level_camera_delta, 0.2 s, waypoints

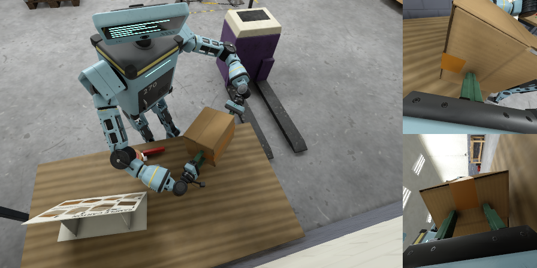R 57 956 463, 53 0 85, 19 97 -12, 59. L 205 953 694, -47 53 -71, -84 0 55, 0. Base. Camera 1115, 5 84 53, 100 -5 0

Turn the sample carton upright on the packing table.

R502504505511500515500 L496505496499500500500 B500500500
